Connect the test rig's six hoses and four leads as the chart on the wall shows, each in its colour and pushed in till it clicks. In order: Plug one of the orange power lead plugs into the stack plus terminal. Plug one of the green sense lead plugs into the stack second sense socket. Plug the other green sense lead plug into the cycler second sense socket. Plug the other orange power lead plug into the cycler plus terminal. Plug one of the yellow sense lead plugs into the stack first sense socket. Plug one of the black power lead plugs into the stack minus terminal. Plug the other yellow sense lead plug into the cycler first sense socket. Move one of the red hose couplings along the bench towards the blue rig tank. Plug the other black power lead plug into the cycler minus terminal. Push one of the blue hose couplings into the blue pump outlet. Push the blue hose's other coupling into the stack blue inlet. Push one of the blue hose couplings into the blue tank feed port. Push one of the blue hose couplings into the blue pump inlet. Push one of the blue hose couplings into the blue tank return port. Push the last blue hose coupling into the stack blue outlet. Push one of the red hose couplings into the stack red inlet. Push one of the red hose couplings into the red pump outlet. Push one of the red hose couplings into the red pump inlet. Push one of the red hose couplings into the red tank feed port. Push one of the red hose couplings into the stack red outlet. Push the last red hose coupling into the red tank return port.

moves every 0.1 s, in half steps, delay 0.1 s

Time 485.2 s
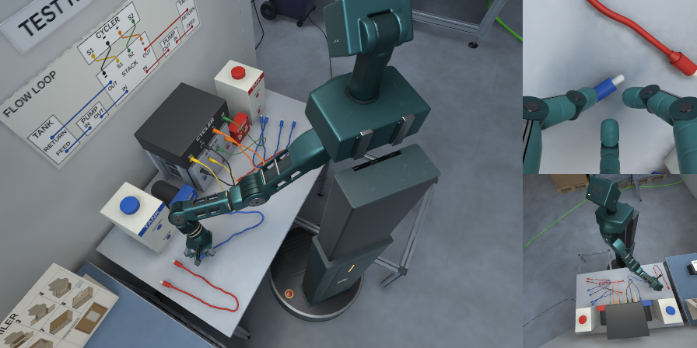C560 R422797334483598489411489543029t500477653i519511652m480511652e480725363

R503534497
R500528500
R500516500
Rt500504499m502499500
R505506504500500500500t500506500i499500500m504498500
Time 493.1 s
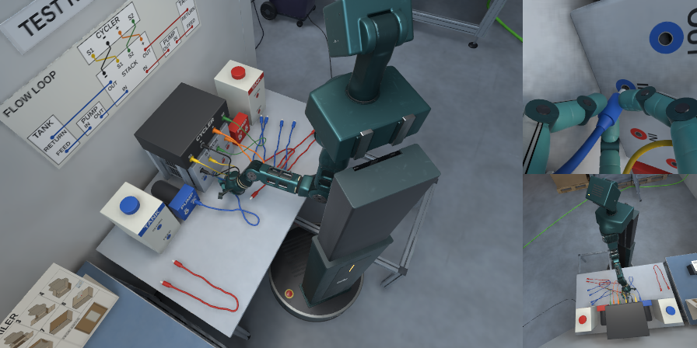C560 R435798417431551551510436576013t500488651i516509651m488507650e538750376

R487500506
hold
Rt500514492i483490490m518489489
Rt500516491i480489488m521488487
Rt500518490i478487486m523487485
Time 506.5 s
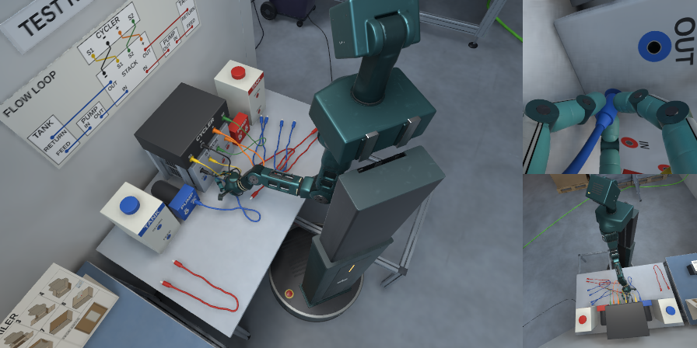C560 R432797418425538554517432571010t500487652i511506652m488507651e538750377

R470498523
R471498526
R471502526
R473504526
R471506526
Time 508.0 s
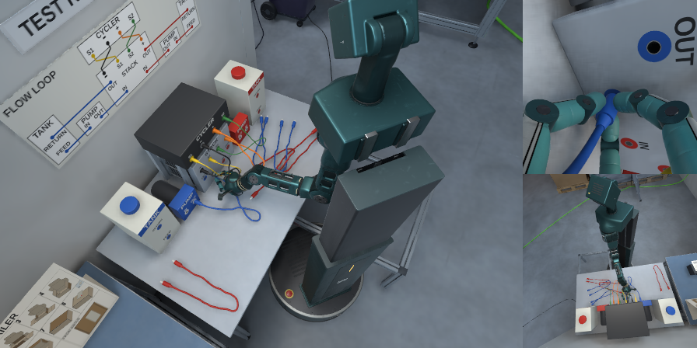C560 R432797418425538554517432571010t500487652i511506652m488507651e537750377

R466506524504498508500
R464504521504498508500
R469502514501500503500
R469498514
R470496517
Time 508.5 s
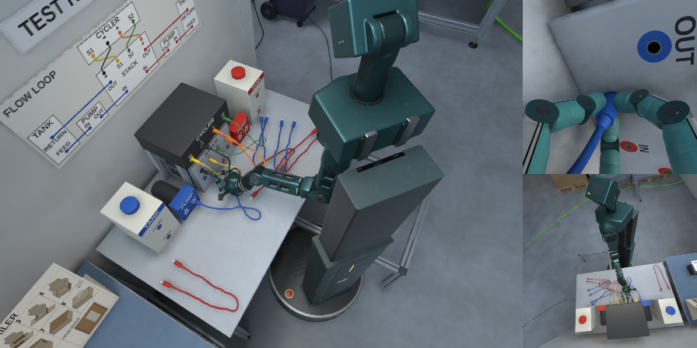C560 R431797418423534554519431570010t500487652i511506652m487507651e538750377

R472496519
R475496523
R474500524
R476502525
R475506523
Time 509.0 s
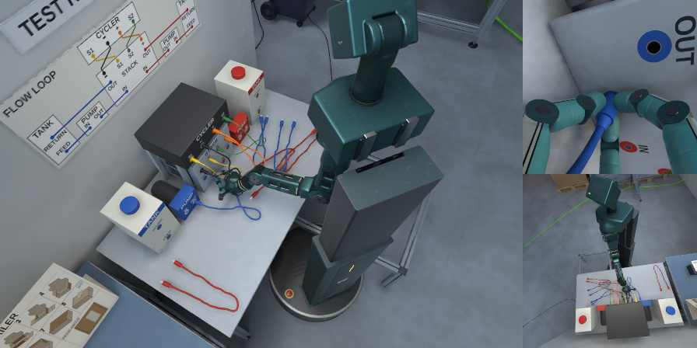C560 R431797419422534553518431570010t500487652i511506652m488507651e538750377

R473508520
R470508517
R469508514
R470504517
R472502519
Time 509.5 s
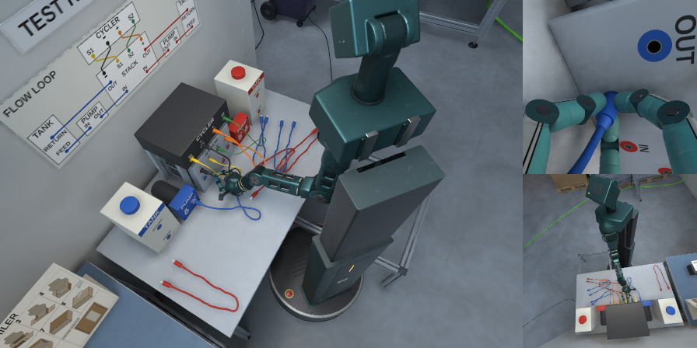C560 R431797419422533554519431570010t500487652i511506652m487507651e537750377

hold
hold
R482502513
R491500507
R499500502
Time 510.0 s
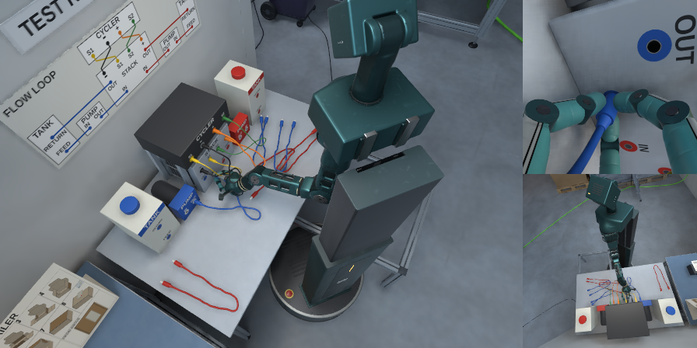C560 R431797419422533554519431570010t500487652i511506652m488507651e538750377

R506500496
R508500496
hold
hold
R503500499t500531478i462478465m536479468
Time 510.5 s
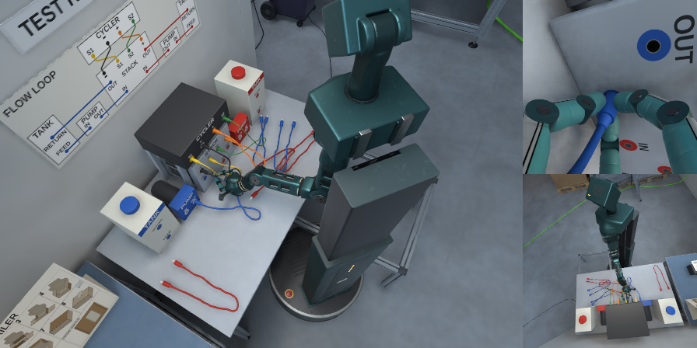C560 R432797418423533554519431570010t500487652i511506652m488507651e540750376

R500500500
Rt500523485i471483476m528484478
Rt500506495i491495493m510494494
Rt500493500i507504500m495503501
Rt500491501i509505501m493504502
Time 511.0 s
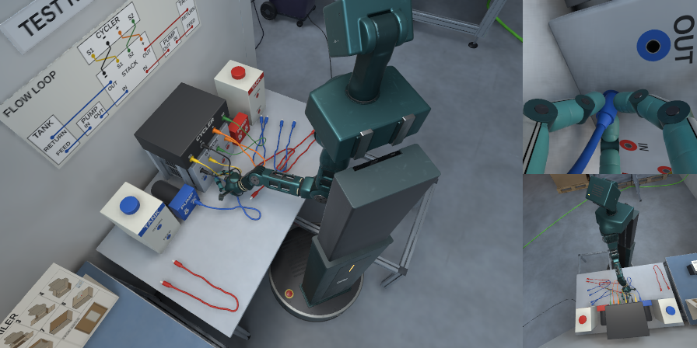C560 R432797418423533554519431570012t500485652i512507651m487507651e539750376

Rt500491501i509505501m492505501
Rt500494501i507504501m495503501
Rt500498500i505503501m499501500
R502498501t500501500
R514492490t500502500
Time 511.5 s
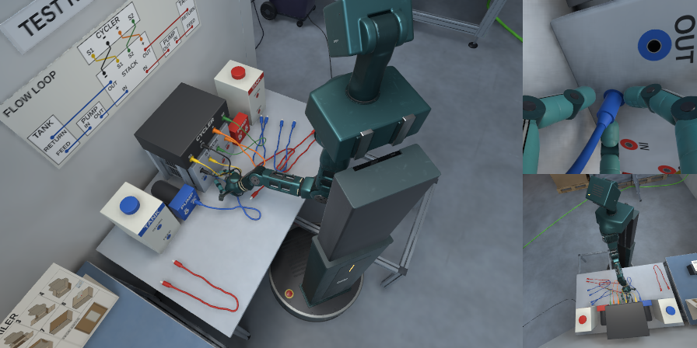C560 R432797418423534554519431570031t500476653i521512652m480512653e539750376

R528484476i501501501
R534482459t500501500
R530484449i499499500
R518490440i498499499
R507496436i498499499
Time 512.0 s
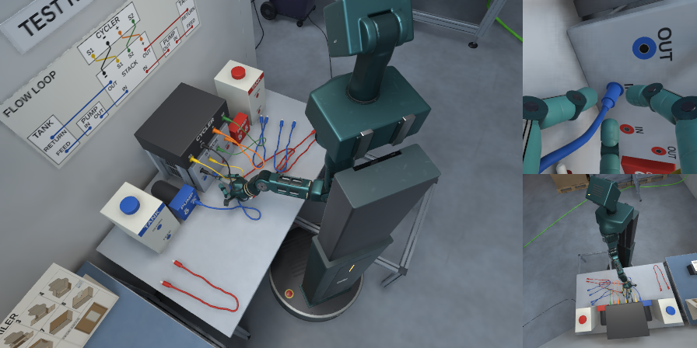C560 R439793409423534554519431570031t500478652i522513653m480511652e548749373

R501500434i498499499
R498502435i498499500
R501500434
R503498435
R505494434
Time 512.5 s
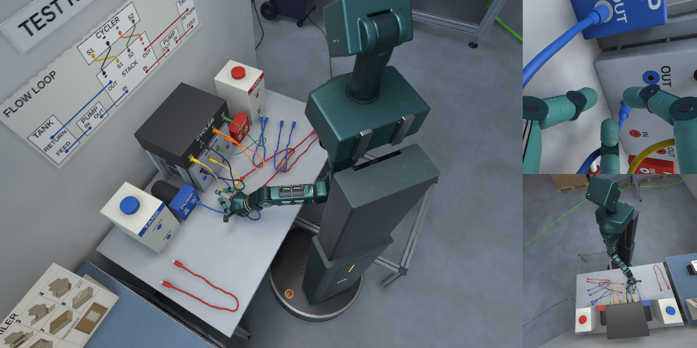C560 R439793392423533554519431570029t500478652i520511653m480511653e552749376

R507488436
R510480438
R515476444
R514478452
R512484462
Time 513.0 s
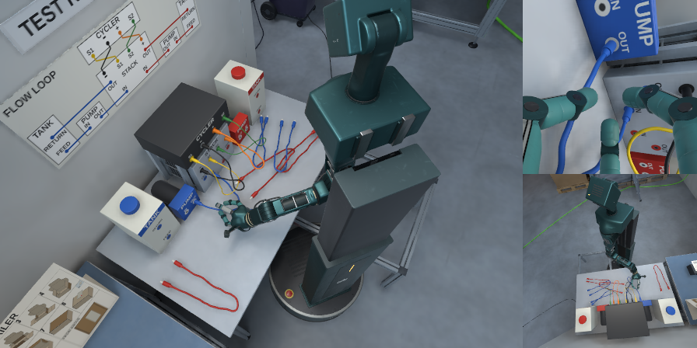C560 R442789376423534554519431570028t500478652i519511653m480511653e551749380

R506490477
hold
hold
hold
hold
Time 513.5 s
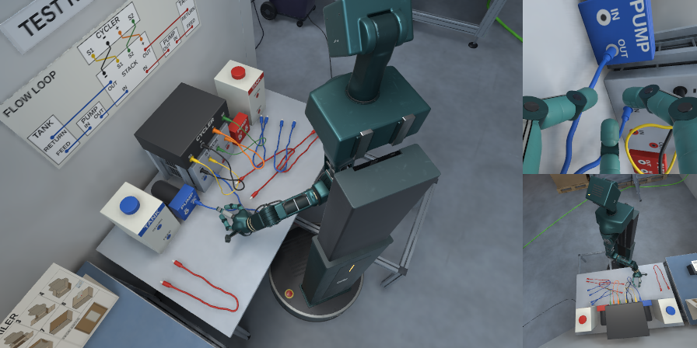C560 R443787372423534554519431570028t500478652i519511653m480511653e550749381

R520500510497508497500
R543498522495518492500t500499500
R568498536492528486500
R583498548489534483500
R588498562485540482500
